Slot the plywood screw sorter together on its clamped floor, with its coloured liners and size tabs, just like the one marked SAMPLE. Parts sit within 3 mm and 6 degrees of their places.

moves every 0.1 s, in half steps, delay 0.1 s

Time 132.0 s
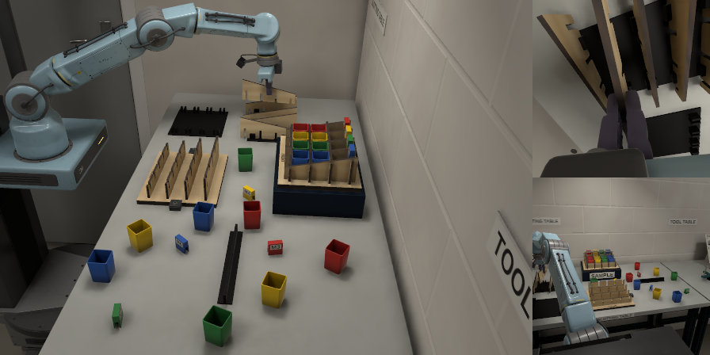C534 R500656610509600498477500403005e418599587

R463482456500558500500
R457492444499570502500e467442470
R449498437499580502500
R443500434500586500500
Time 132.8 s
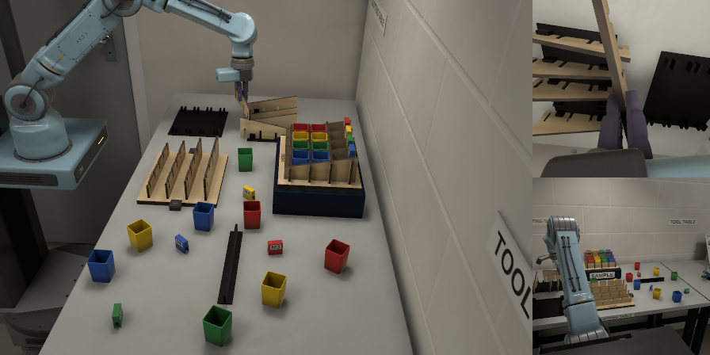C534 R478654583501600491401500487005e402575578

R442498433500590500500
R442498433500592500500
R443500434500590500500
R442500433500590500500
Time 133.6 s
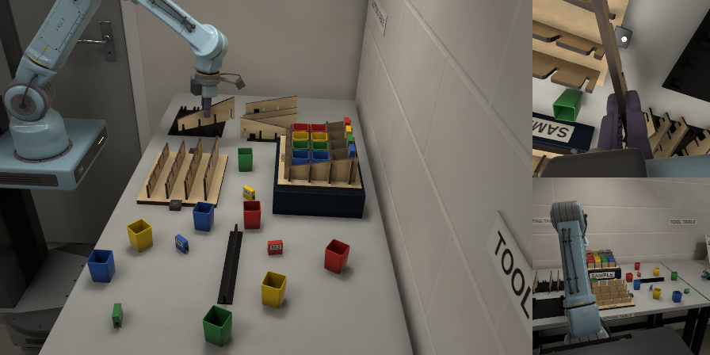C534 R453654554492600497467500594005e388563573

R458502451500566500500
R471508466500546500500
R483510479500528500500
R491508492500514500500
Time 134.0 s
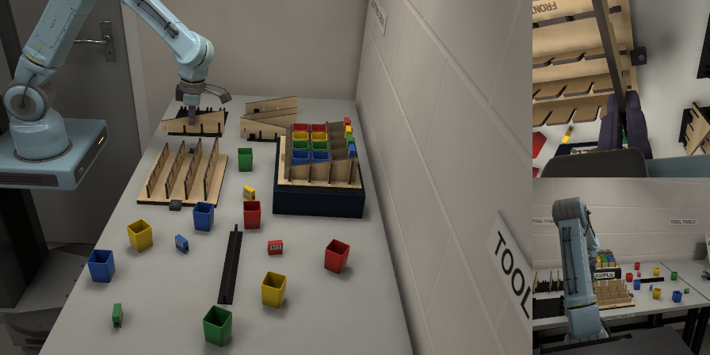C534 R447655546492600501504500600005e386562572

hold
R500500500
hold
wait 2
R497508501
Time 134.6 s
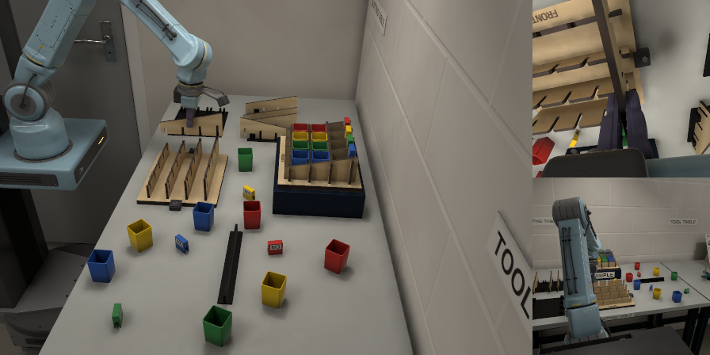C534 R446655546492600501506500600005e386562572

R494518499
R496528500
R498534499
R500536500
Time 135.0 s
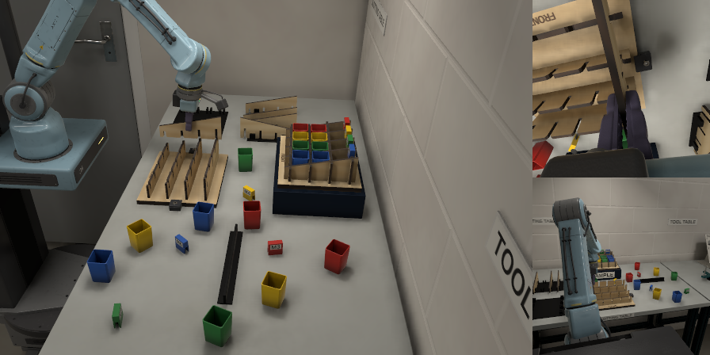C534 R445660546492600501506500600005e388563572

R500538500
R500536500
R500536500
R500530500
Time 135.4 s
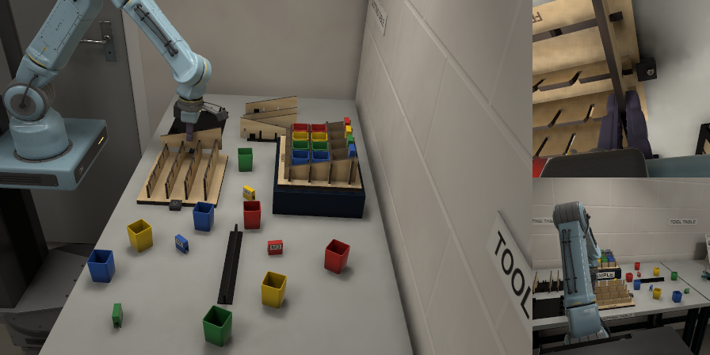C534 R445668546492600501506500600005e393566572

R500526500
R500522500
R500516500
R500508500
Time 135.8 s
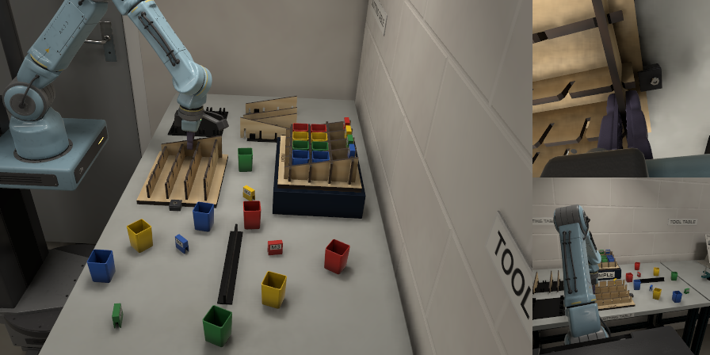C534 R445674546492600501506500600005e395568571

hold
hold
hold
R500500500
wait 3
R500500500500500500510
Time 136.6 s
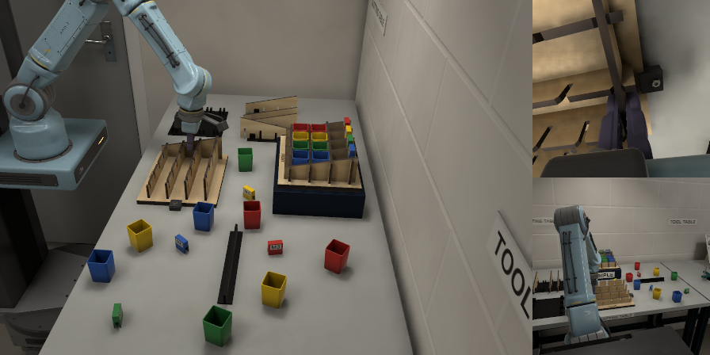C534 R445674546492600501506500600005e395568571

R500500500500500500509
hold
hold
R500494500
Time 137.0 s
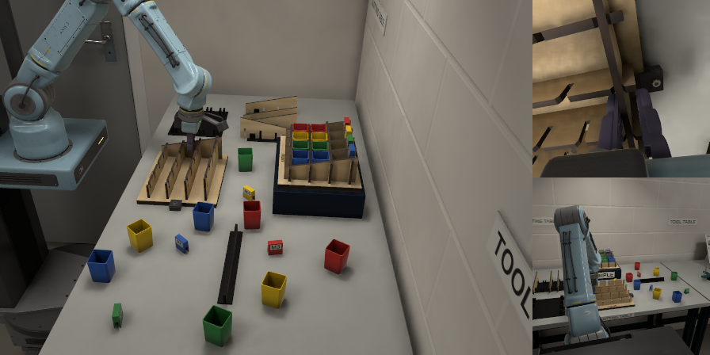C534 R445674546492600501506500600015e395568571

R499480497
R502460496
R505438498
R513428506
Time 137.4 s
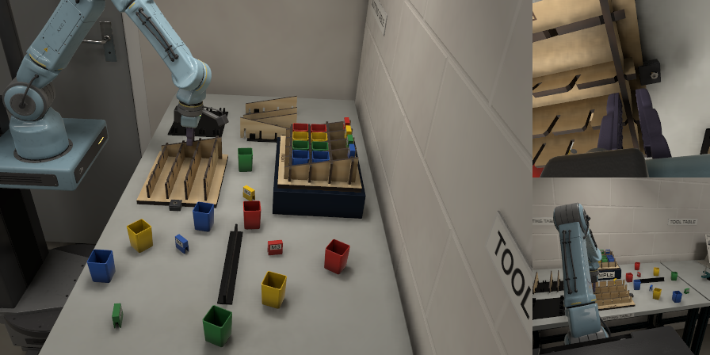C534 R446665546492600501506500600015e391565572

R528438512
R546456520499500497500
R568478529500500496500
R586494539501500494500
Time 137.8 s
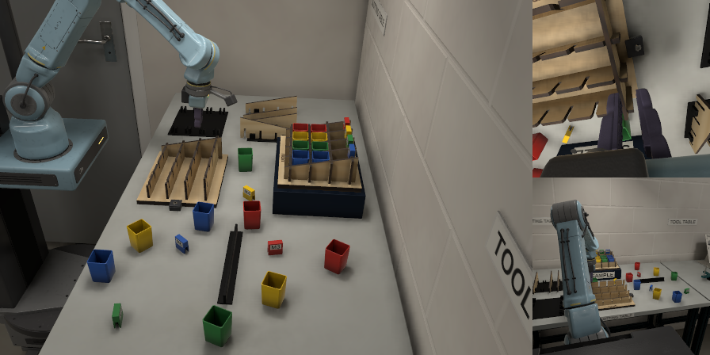C534 R455655550494600501506500600015e391565574

R602508546499500493500
R609512551499500493500
R613514551499500491500
R609514549499500491500
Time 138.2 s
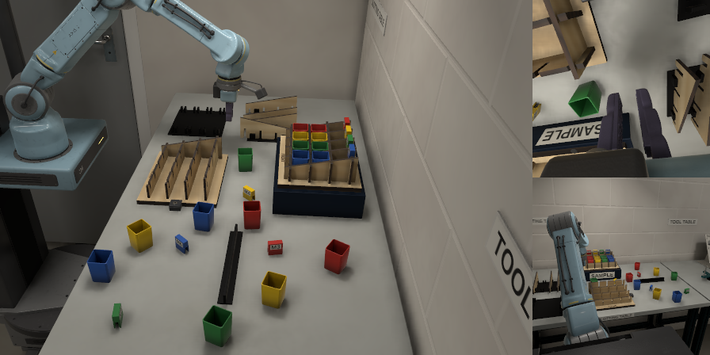C534 R478657560499600500506500600015e404578579

R608514549501500492500
R600514545501500492500
R588512538499500493500
R571510533499500493500
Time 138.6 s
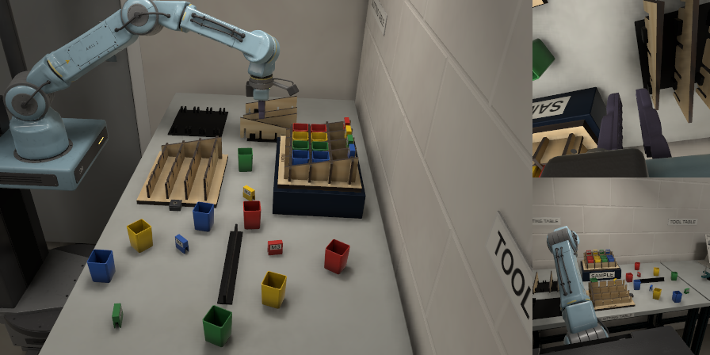C534 R499659570504600500506500600015e418596581

R560508528
R547506518502500496500
R528504510
hold
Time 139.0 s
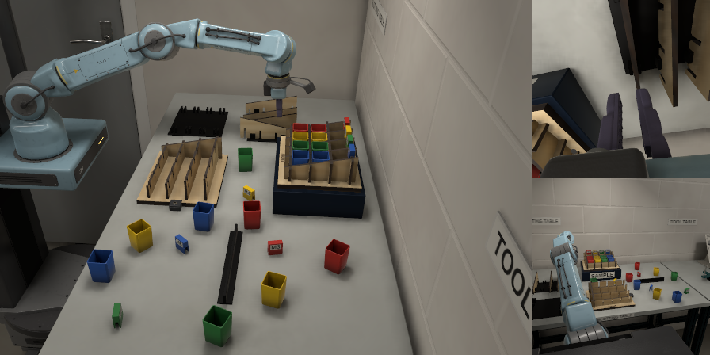C534 R509661575506600501506499600015e425611579

R502500501
hold
hold
R495504502
R485510504499498502500
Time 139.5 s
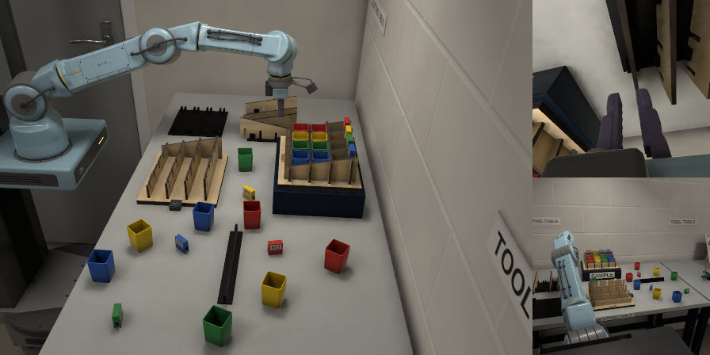C534 R510661575507600501506499600015e425610579

R474514510500498504500
R463520515499500508500
R462522512499500508500
R469524511499500506500e487476510
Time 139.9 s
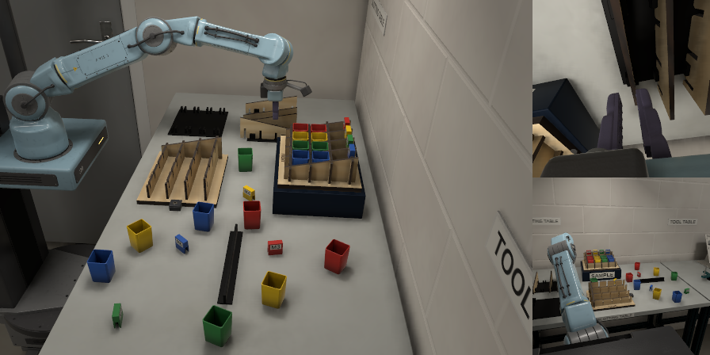C534 R503664577502600500506500600015e421603584

R482528505
R493534501
R499534502
R500532504
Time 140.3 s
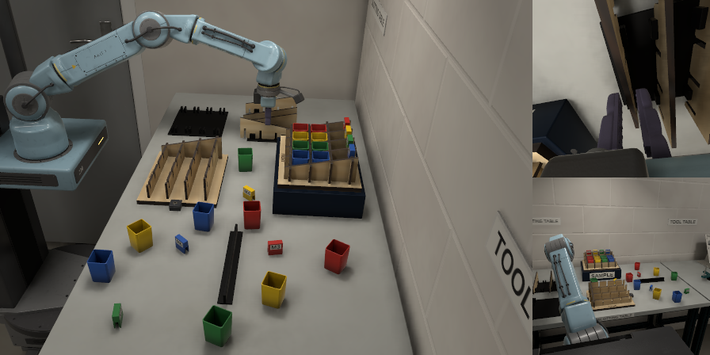C534 R500671578501600500506500600015e421603584

R499524506
R500514504
R501506503
hold
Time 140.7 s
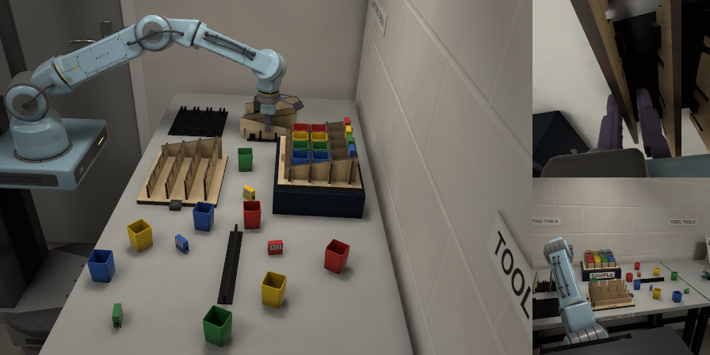C534 R500675579500600500506500600015e421604585

hold
R500500500500500500485
hold
hold
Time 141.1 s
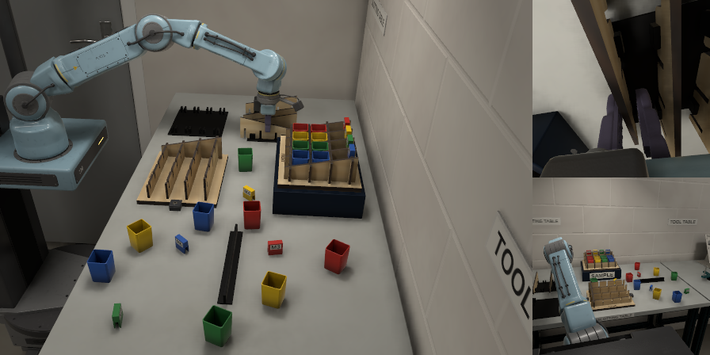C534 R500675579500600500506500600007e421604585

hold
hold
R500488500
R500472500
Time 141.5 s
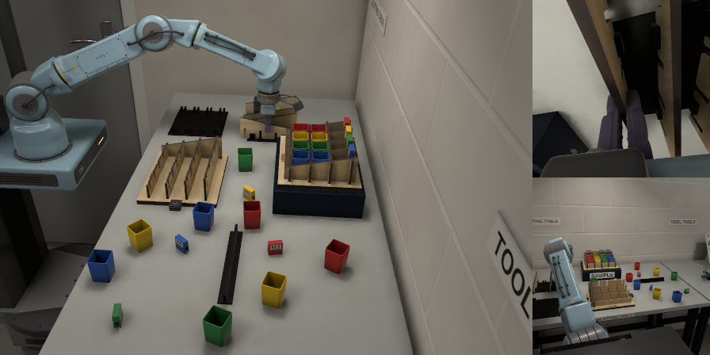C534 R500675579500600500506500600005e421604585

R497448497500494500500
R492430492500486500500
R484432487500476500500
R477454483499466502500
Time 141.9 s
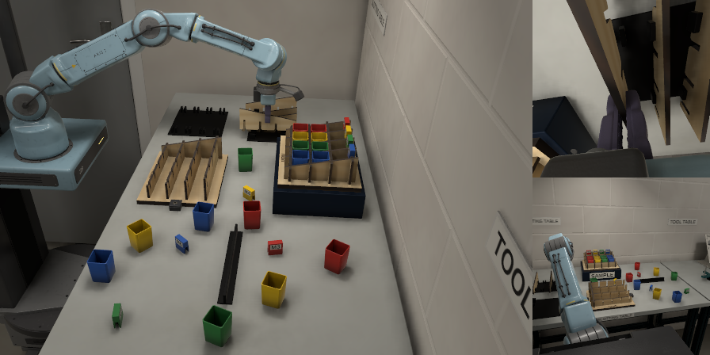C534 R499663578501600500498500600005e418597583

R474474480499456502500
R471484477502450501500
R463490471502442501500
R455490463500426500500
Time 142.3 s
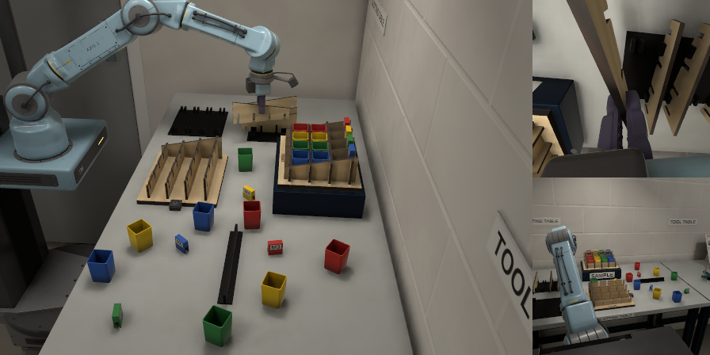C534 R493658574500600500464500593005e412588579

R449490461500418500500
R446490459500414500500
R446490459499414502500e460454450
R445490457499410502500e459458448
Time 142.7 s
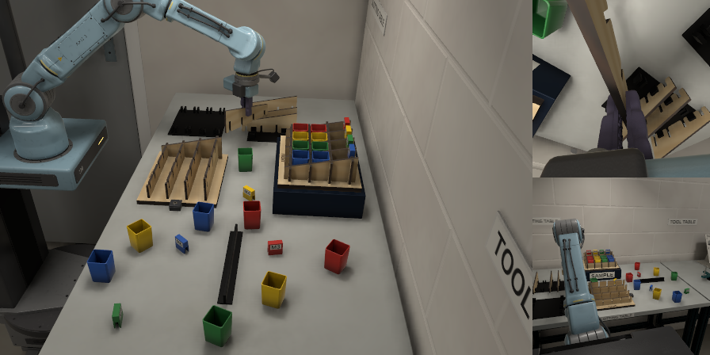C534 R482656565501600500416501554005e404577570

R447490457502412501500
R448490460502414501500
R447490457500412500500
R447490457500412500500
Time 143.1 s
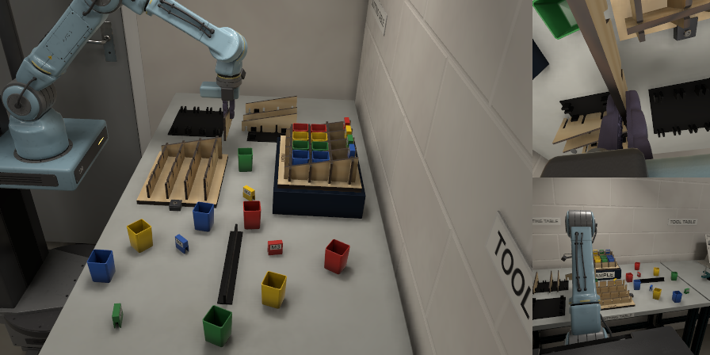C534 R470654555500600501400500490005e394569560

R446490459499412502500
R446490459499410502500
R447490457500412500500
R447490457500414500500
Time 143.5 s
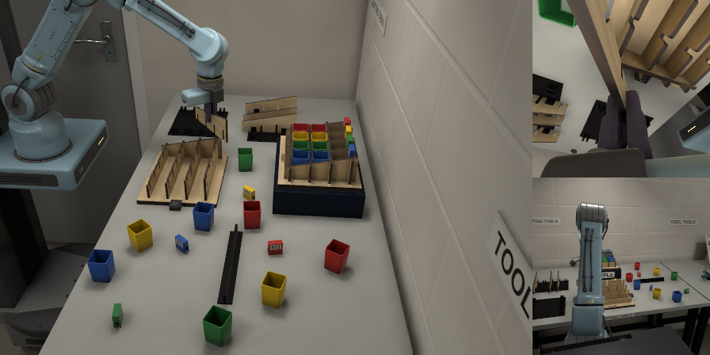C534 R458652546500600500428500431005e385563552

R453492462500422500500
R463496471500436500500
R469502476500448500500
R476506481500462500500
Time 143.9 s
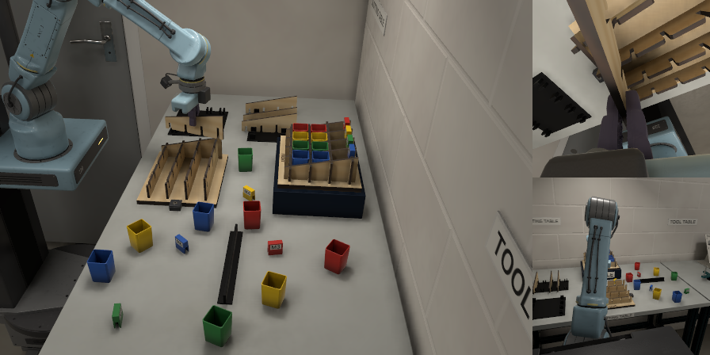C534 R449651538500600500475500403005e378560547

R482516486500472500500
R489526491500482500500
R493524495500490500500
R498510499
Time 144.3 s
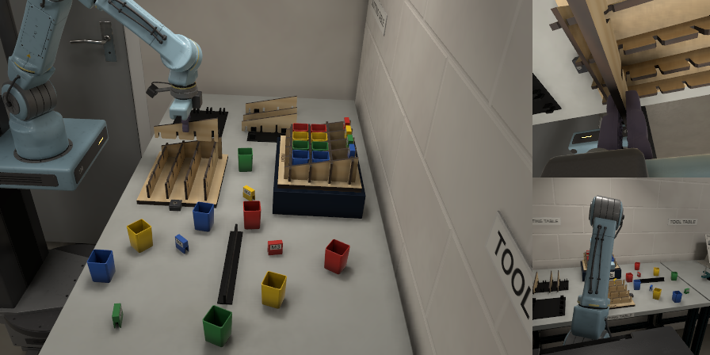C534 R445655536500600500493500400005e377560545

hold
hold
R500502500
R503508499
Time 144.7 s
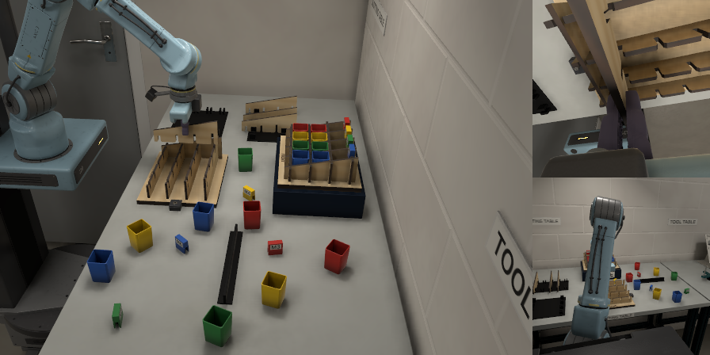C534 R445655536500600500494500400005e377560545

R505516498
R505526498
R501534498e515514485
R500538500
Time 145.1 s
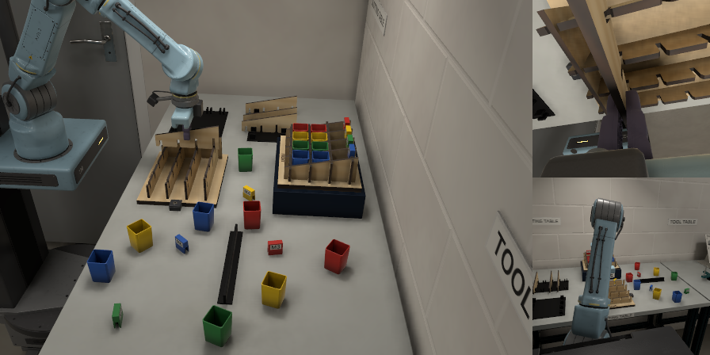C534 R446661535499600500494500400005e380562543

R500538500
R499538502
R500534500
R500530500
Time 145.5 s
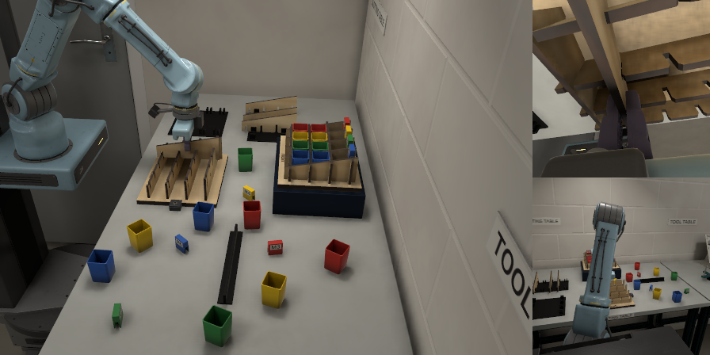C534 R446669535500600500494500400005e384565541

R500528500
R499522502
R500516500
hold
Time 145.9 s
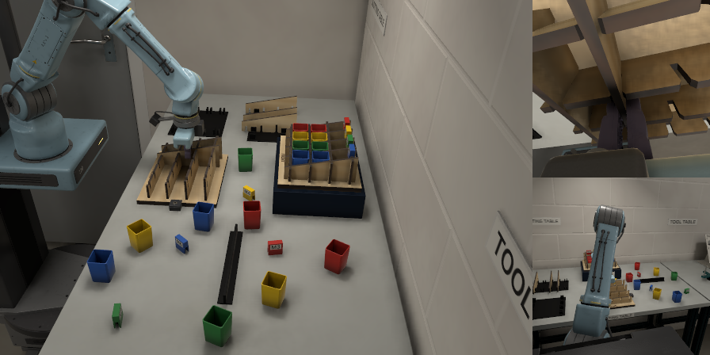C534 R446674535500600500494500400005e387567540

hold
R500500500
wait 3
R500500500500500500510
R500500500500500500509
hold
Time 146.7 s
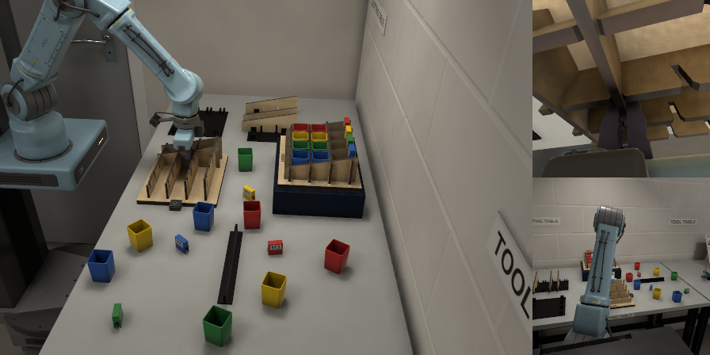C534 R446674535500600500494500400009e386567540

hold
hold
R501486503
R500468504
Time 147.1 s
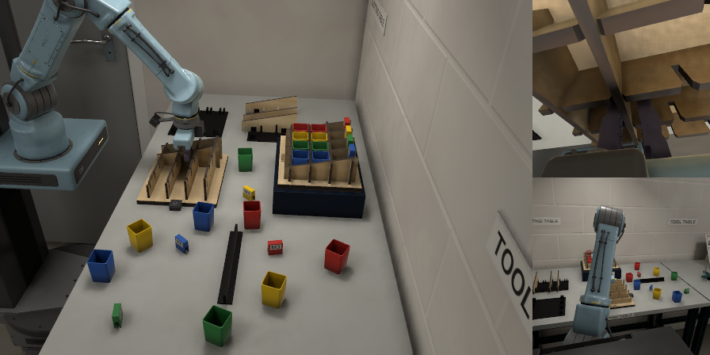C534 R446673535500600500494500400015e386567541

R501442507
R508422508
R519426517
R532446531
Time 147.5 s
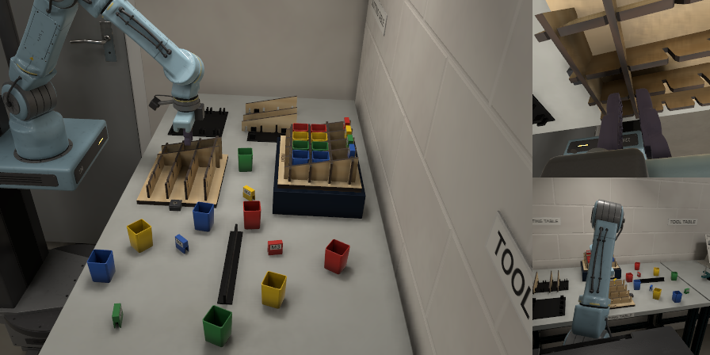C534 R448658538500600500494500400015e380562544

R554472552
R571492568
R585508580
R590514585
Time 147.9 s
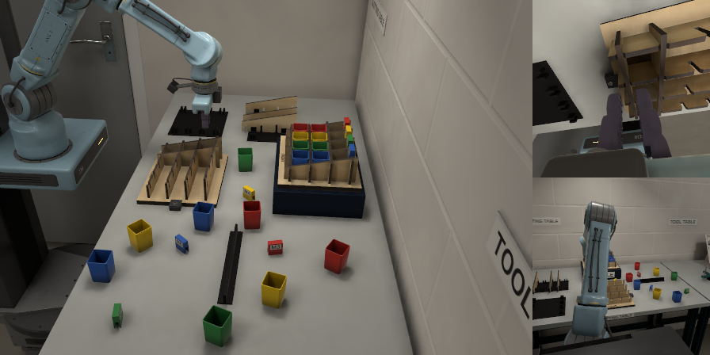C534 R462655551500600500494500400015e390567550

R594518591
R591518587
R585516580
R578516573
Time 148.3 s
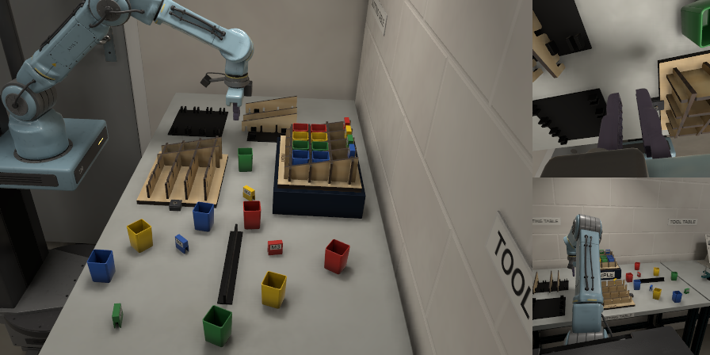C534 R482658571499600500494500400015e406580560

R561512557
R542508540
R522504520
hold
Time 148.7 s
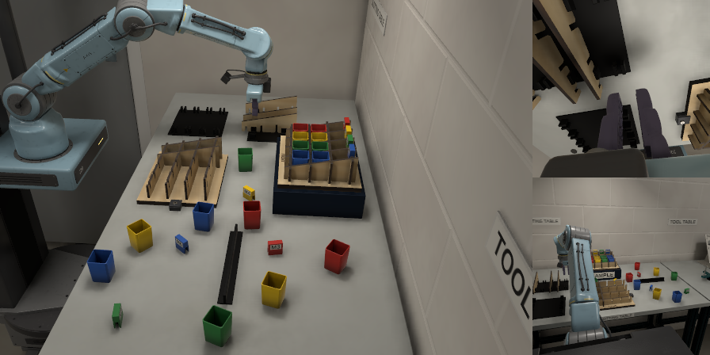C534 R491660580500600500494500400015e414589566

hold
hold
R508504508
R514508517
R523514527
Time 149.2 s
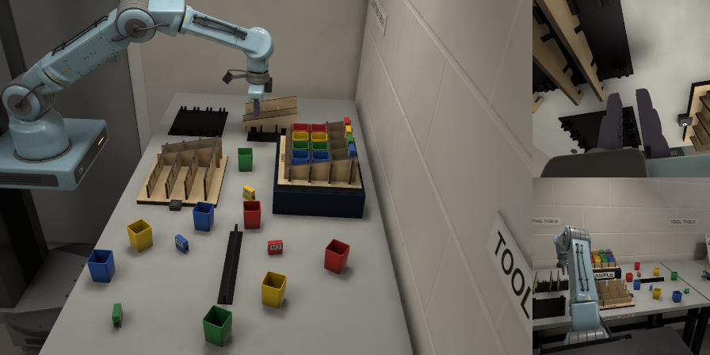C534 R493661581500600500494500400015e415591568

R529516534
R532518538
R532520538
R526522531
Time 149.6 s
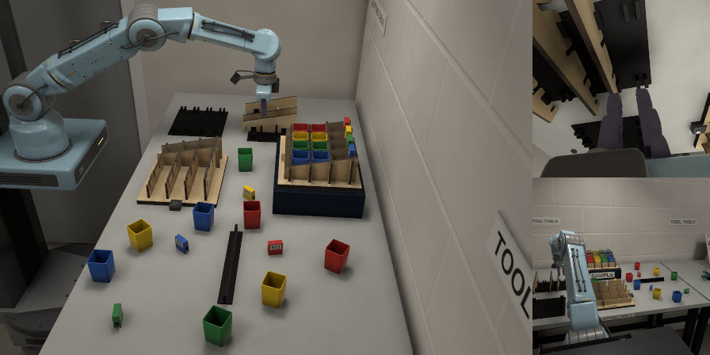C534 R499664589500600500494500400015e421601574

R519524521
R509528508
R503534503
R500532500
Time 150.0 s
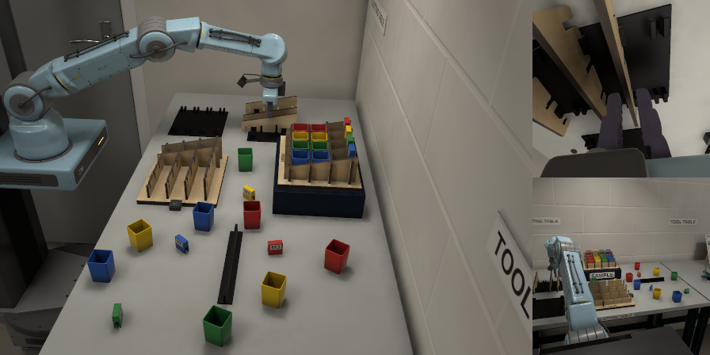C534 R502670592500600500494500400015e423607576

R500528496
R500520496
R500512496
hold
